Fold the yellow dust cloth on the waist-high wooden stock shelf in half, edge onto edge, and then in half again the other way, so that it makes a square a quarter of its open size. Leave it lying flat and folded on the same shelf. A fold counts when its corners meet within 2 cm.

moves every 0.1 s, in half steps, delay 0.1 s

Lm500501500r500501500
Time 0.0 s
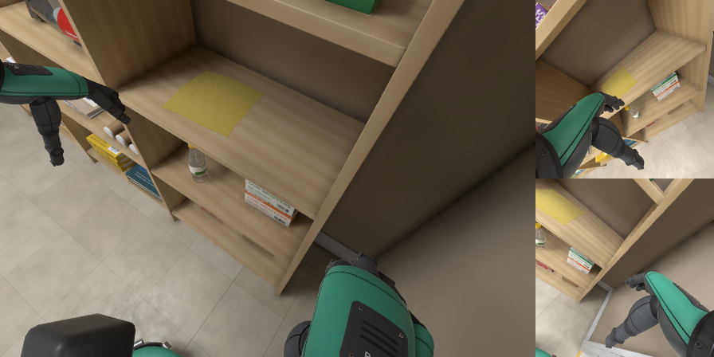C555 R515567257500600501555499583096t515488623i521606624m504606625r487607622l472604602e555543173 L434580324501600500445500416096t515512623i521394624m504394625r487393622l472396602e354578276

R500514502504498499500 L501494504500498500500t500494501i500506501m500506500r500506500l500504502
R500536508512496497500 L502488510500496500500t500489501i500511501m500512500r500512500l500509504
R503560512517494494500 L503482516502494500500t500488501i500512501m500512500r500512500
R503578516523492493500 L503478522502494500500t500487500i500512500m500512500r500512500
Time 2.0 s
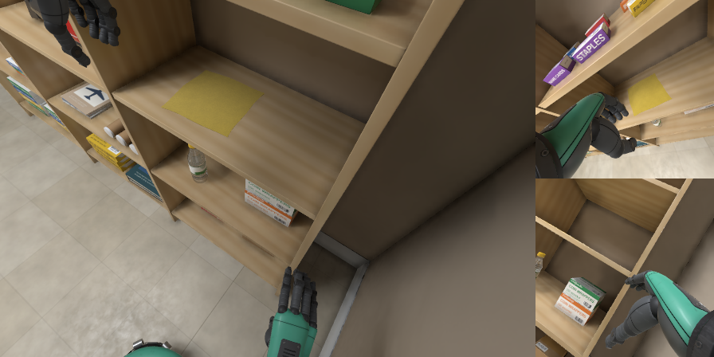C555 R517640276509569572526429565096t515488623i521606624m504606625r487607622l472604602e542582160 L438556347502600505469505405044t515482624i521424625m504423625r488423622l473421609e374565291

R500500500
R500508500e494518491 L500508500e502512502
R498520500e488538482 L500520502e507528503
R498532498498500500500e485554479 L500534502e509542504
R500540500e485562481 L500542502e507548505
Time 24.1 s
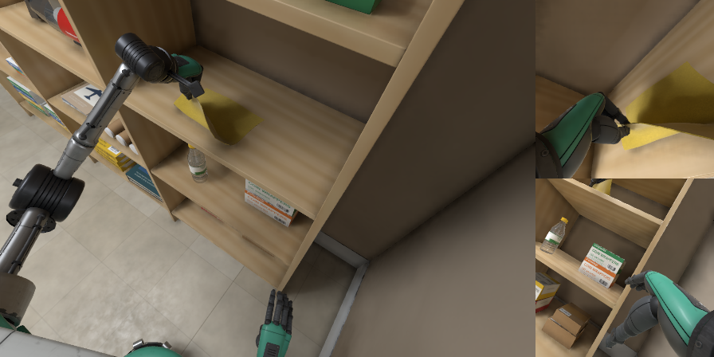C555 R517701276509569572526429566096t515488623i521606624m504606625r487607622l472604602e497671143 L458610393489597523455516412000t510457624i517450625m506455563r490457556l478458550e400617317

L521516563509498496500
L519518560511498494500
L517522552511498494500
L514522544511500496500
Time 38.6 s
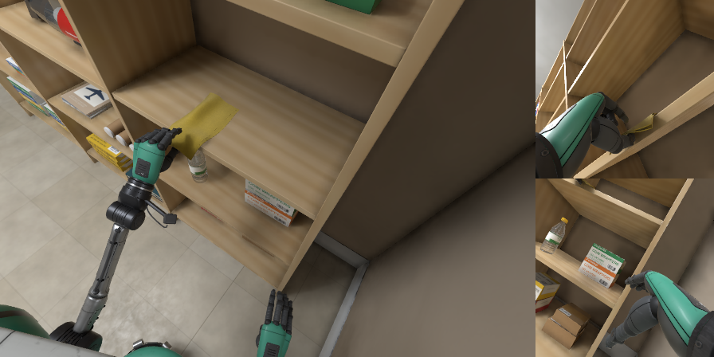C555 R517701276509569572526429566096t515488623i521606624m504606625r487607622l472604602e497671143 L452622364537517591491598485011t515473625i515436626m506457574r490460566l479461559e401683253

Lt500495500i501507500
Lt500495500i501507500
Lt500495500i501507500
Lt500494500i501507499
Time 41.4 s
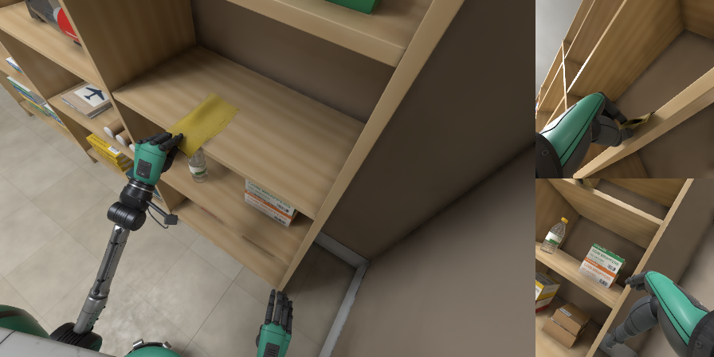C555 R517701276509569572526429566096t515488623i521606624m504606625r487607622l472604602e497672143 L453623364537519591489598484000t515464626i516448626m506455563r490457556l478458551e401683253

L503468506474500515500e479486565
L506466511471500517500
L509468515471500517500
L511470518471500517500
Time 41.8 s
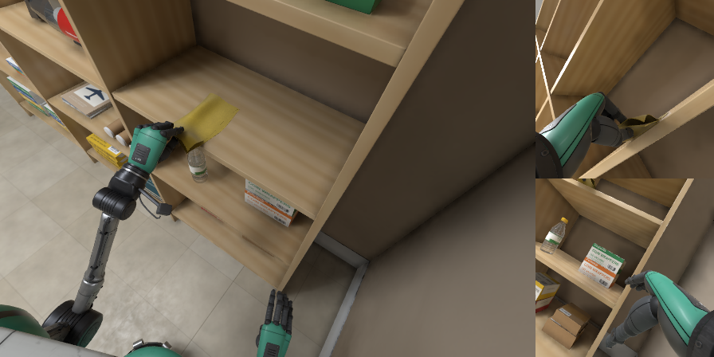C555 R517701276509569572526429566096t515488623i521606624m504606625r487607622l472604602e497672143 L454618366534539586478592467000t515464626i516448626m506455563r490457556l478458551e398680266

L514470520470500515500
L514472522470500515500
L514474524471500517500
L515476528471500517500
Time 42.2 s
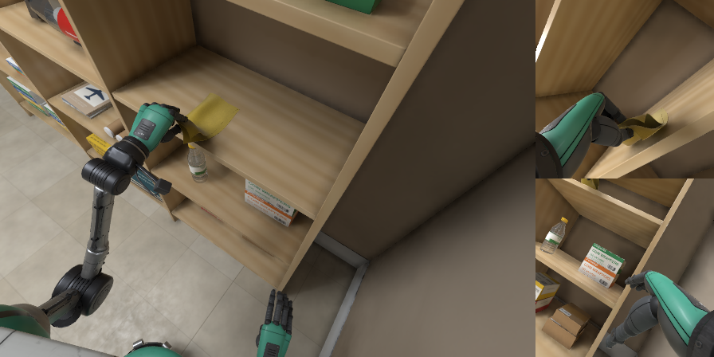C555 R517701276509569572526429566096t515488623i521606624m504606625r487607622l472604602e497672143 L456612370527560575467579448000t515465626i517449626m506455563r490457556l478458551e402671285

L515478528470500515500t501483494
L517482529470500515500
L520486531471502517500
L518490533471500517500
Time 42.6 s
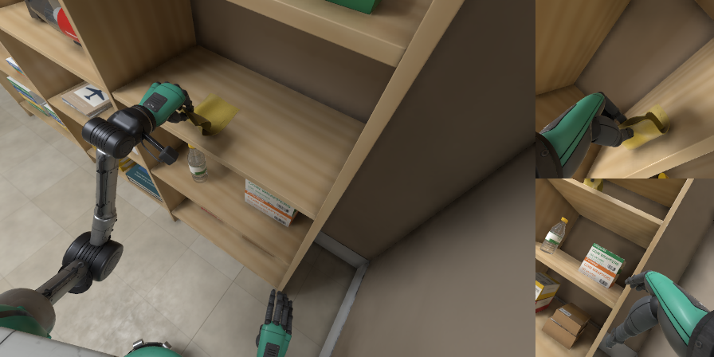C555 R517701276509569572526429566096t515488623i521606624m504606625r487607622l472604602e497672143 L460609376518578560458561433000t515465626i517449625m506455563r490457556l478458551e409657301

L518490533470500515500
L523496537472502515500
L525504540473500517500
L526512544474500515500
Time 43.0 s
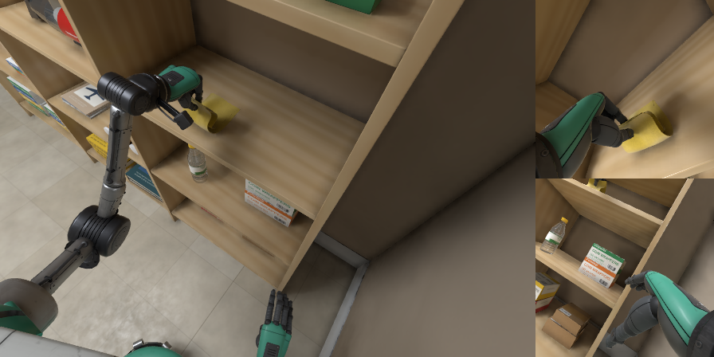C555 R517701276509569572526429566096t515488623i521606624m504606625r487607622l472604602e497672143 L464608383506591541450538422000t515465626i517449625m506455563r490457556l478458551e416642310

L526518544480500512500
L523522539487500508500
L518522531493500505500
L514520524
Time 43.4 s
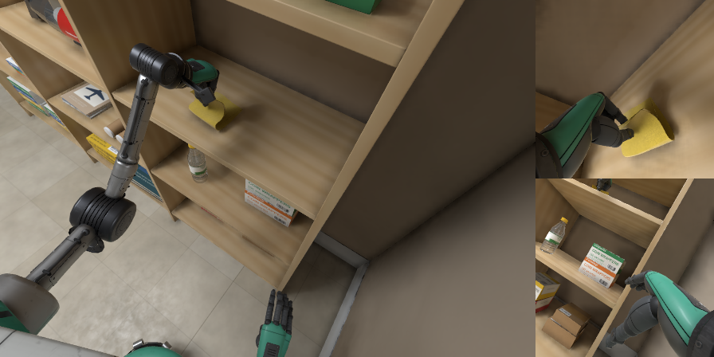C555 R517701276509569572526429566096t515488623i521606624m504606625r487607622l472604602e497672143 L469611391496597525448519417000t515466626i517450625m506455563r490457556l478458551e422629313

L511516518500500500500
L506510509
L502502502
hold
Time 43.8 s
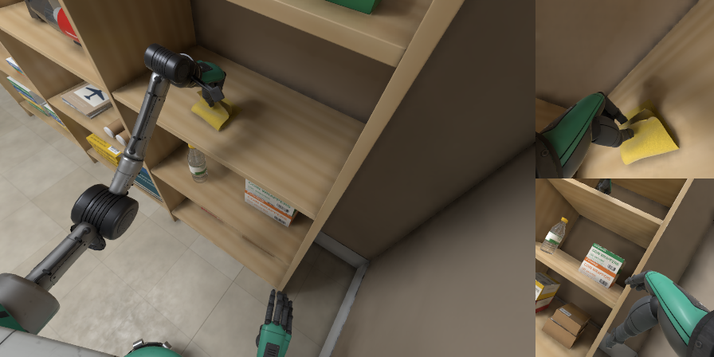C555 R517701276509569572526429566096t515488623i521606624m504606625r487607622l472604602e497672143 L471615395494597523447517417000t515466626i517450625m506455563r490457556l478458551e423627313

hold
hold
hold
hold
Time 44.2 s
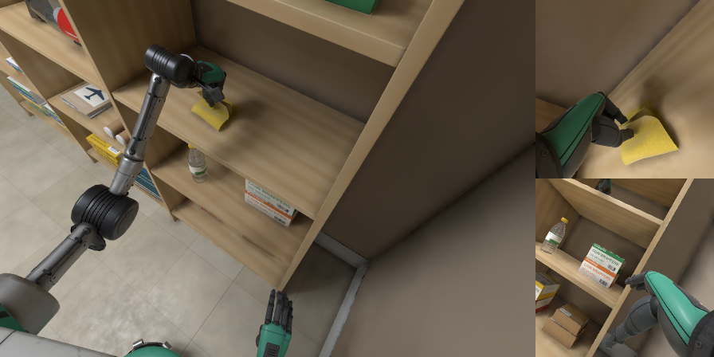C555 R517701276509569572526429566096t515488623i521606624m504606625r487607622l472604602e497672143 L472615395494597524447517417000t515466626i517450625m506455563r490457556l478458551e423627313

hold
L503500506494500501500
L506502509489500504500
L508502511483500505500
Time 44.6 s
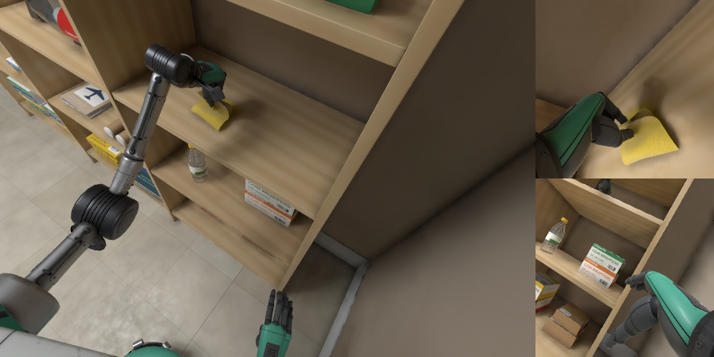C555 R517701276509569572526429566096t515488623i521606624m504606625r487607622l472604602e497672143 L472615395494597522447516416000t515466626i517450625m506455563r490457556l478458551e424626313

L510502512481500505500
L510502512483500507500
L508502509487500506500
hold
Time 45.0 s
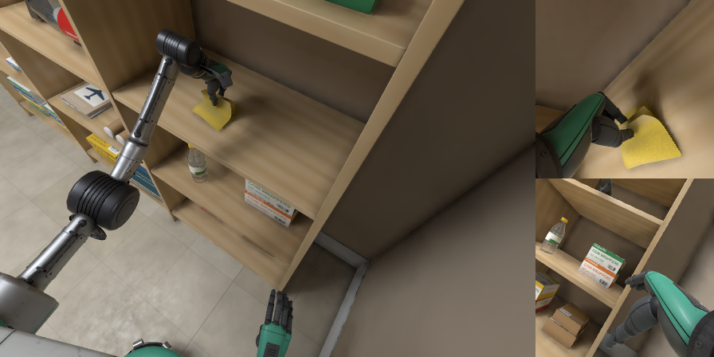C555 R517701276509569572526429566096t515488623i521606624m504606625r487607622l472604602e497672143 L473616398489599509447502415000t515466626i517450625m506455563r490457556l478458551e428614313

L500498502
hold
hold
hold
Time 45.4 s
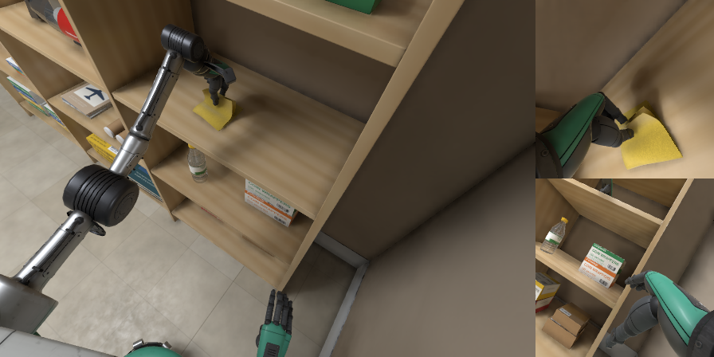C555 R517701276509569572526429566096t515488623i521606624m504606625r487607622l472604602e497672143 L474616398488599506447499415000t515466626i517450625m506455563r490457556l478458551e429610313

hold
L502500502
L503498504t501487496i502507497m500500501r500500501l500500501
L503498504t500501499i499491501m500501505r500500503l501501503
L503498504t500515499i498475501m500502508r500501506l501502507
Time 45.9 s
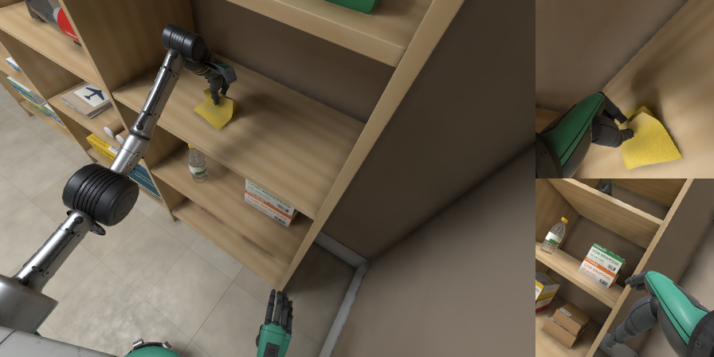C555 R517701276509569572526429566096t515488623i521606624m504606625r487607622l472604602e497672143 L474616399488599506447499415000t515465625i517449626m506455564r490457556l478458551e430609313

Lt500520499i498475500m500500506r500502508l500502504
L502498502500502500500m500500503r500502506
Lt500508500m500500502l500500502
Lm500500504r500500502
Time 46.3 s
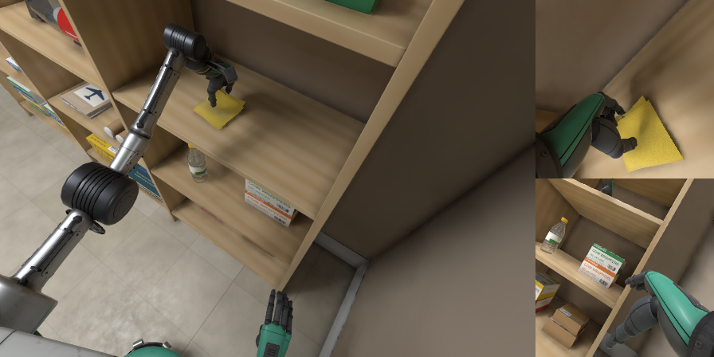C555 R517701276509569572526429566096t515488623i521606624m504606625r487607622l472604602e497672143 L475616399487599506446499416028t515483624i515424626m506456571r490459565l478461556e430608313

L500498502r500500501
L500500502l500500502
L502500502t500499500
hold
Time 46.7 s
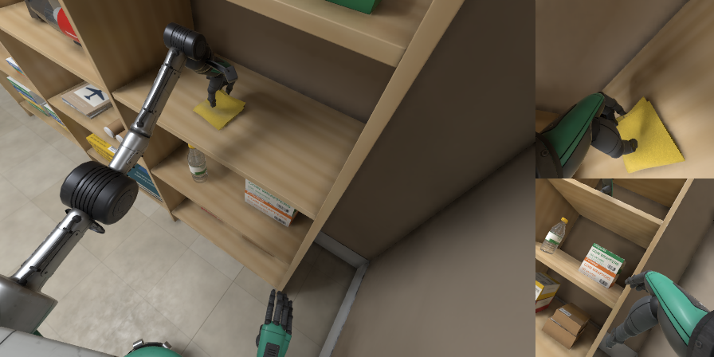C555 R517701276509569572526429566096t515488623i521606624m504606625r487607622l472604602e497672143 L475616400488599506446499416030t515484625i515423626m506456574r490459566l478461559e430607313

hold
L500498502l501500500
L500494502502500500500
L500486500506498497500
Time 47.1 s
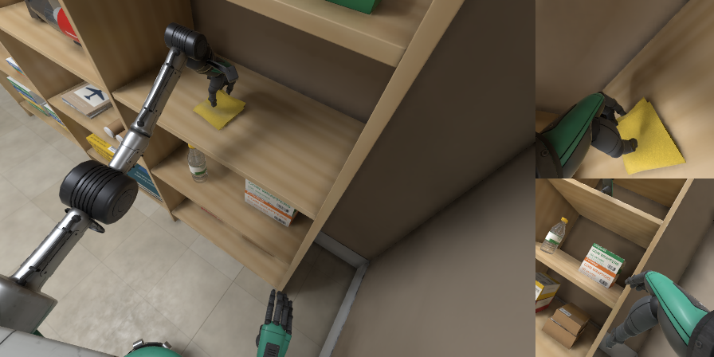C555 R517701276509569572526429566096t515488623i521606624m504606625r487607622l472604602e497672143 L475616400488599506446499416029t515484625i515423626m506456574r490459566l479461559e430606312

L493478497509496494500
L485470495513496492500
L469462487514490489500
L455456477514484487500
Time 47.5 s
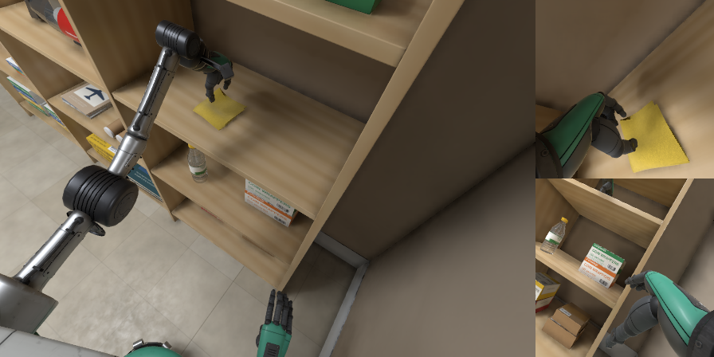C555 R517701276508569572526429566096t515488623i521606624m504606625r487607622l472604602e497672143 L473611400493599514449508414029t515484625i515423626m506456574r490459566l479461559e429611313

L451458474514484489500
L458466479513488492500
L476480488505492495500
hold
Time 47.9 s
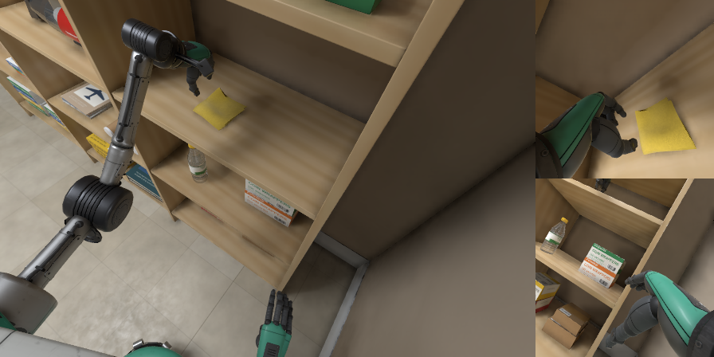C555 R517701276508569572526429566096t515488623i521606624m504606625r487607622l472604602e497672143 L464603396499597524459521411029t515484625i515423626m506456574r490459566l479461559e422621314

hold
L500500498500500500500
hold
hold
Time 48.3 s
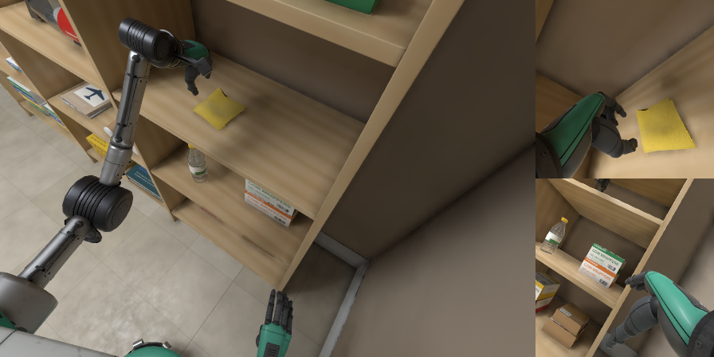C555 R517701276509569572526429566096t515488623i521606624m504606625r487607622l472604602e497672143 L464602395499597523460521411029t515484625i515423626m506456574r490459566l479461559e422621314

L510504523504502497500
L520510543509504494500
L526516556513506492500
L527518560514506489500
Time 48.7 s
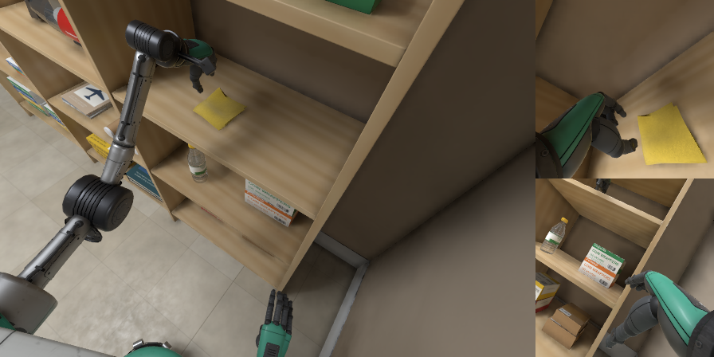C555 R517701276509569572526429566096t515488623i521606624m504606625r487607622l472604602e497672143 L467604402502596527459525412029t515484625i515423626m506456574r490459566l479461559e423620314

L527518560514506489500
L524520555515504491500
L515526540511502494500
L506532523
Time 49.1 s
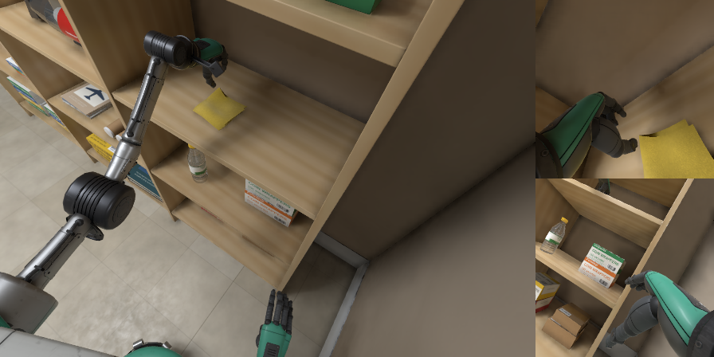C555 R517701276509569572526429566096t515488623i521606624m504606625r487607622l472604602e497672143 L473608414510593535458536417029t515484625i515423626m506456574r490459566l479461559e425617314

L502530514
L500524512
L499520508
L499518506
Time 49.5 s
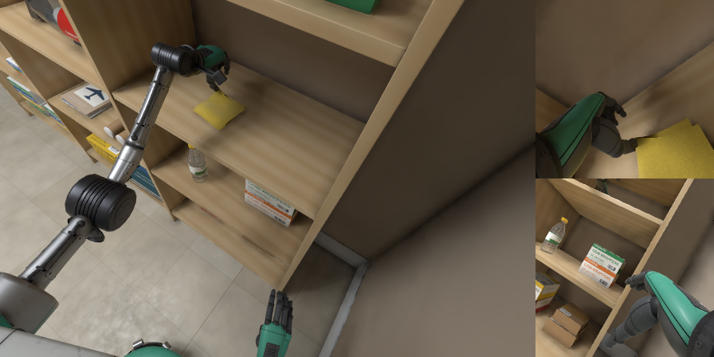C555 R517701276509569572526429566096t515488623i521606624m504606625r487607622l472604602e497672143 L474615417511593536458537417029t515484625i515423626m506456574r490459566l479461559e425619314

L499512504
L501508504
L500506502
L500504500
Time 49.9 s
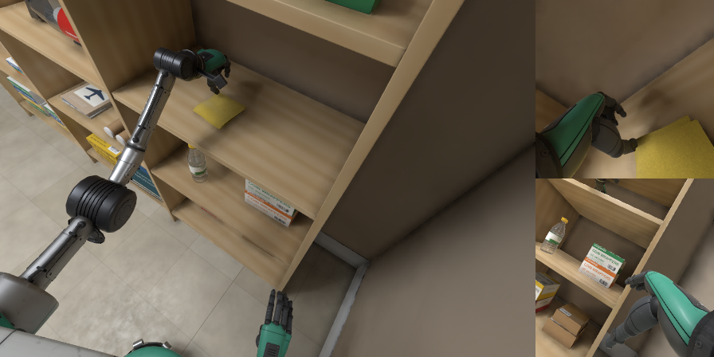C555 R517701276509569572526429566096t515488623i521606624m504606625r487607622l472604602e497672143 L474617418511593536458537417029t515484625i515423626m506456574r490459566l479461559e424620314

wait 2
L500502500
hold
Lt499501499
hold
L500498500
L500492498
L499484496500502500500
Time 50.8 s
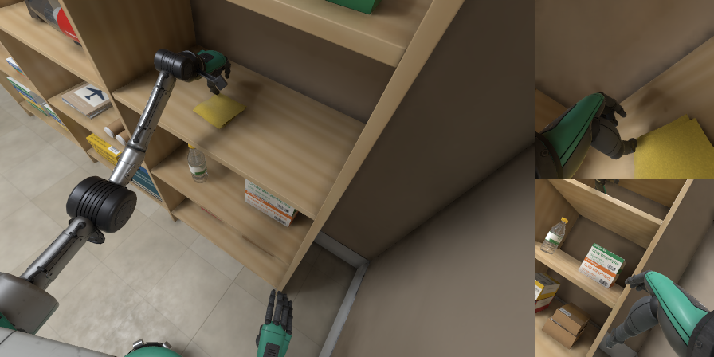C555 R517701276509569572526429566096t515488623i521606624m504606625r487607622l472604602e497672143 L474618418511593536458537417029t515484624i515423626m506456574r490459566l479461559e424621314

L499476494
L496470491498500500500t500500501
L492470475494498503500
L485472460493496505500
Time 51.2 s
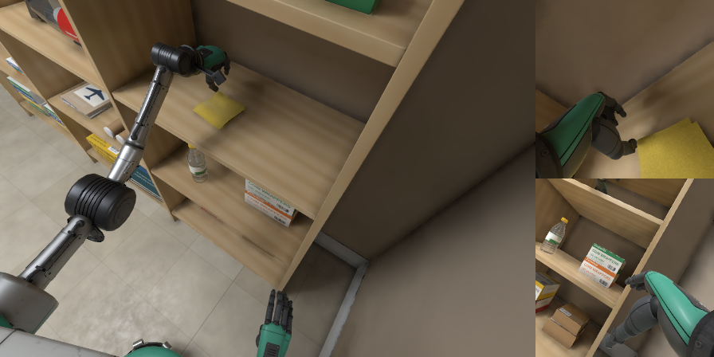C555 R517701276509569572526429566096t515488623i521606624m504606625r487607622l472604602e497672143 L473614417511593536457537417030t515484624i515423626m506456574r490459566l479461559e425618314

L479472451491496506500
L478472445489496506500
L478472443487496508500
L478474445487496508500
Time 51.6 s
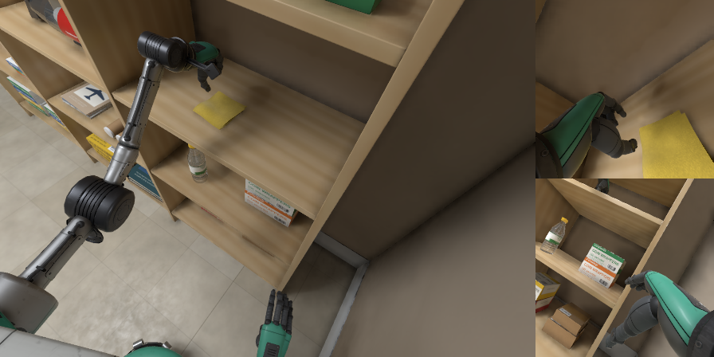C555 R517701276509569572526429566096t515488623i521606624m504606625r487607622l472604602e497672143 L469608407506595530458530414030t515484625i515423626m506456574r490459566l479461559e423621314

L481474451489496508500
L485480460491496506500
L492488477494498503500
hold
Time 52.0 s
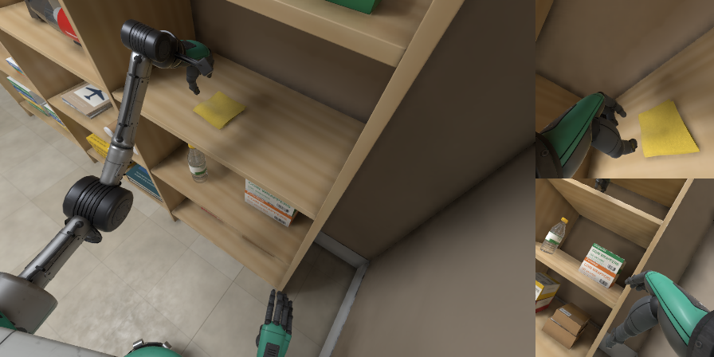C555 R517701276509569572526429566096t515488623i521606624m504606625r487607622l472604602e497672143 L464603396500597524460522411030t515484625i515423626m506456574r490459566l479461559e422621314

hold
hold
L489498482504500499500t500505500i500495500
L477496459509500496500t500511500i500489500
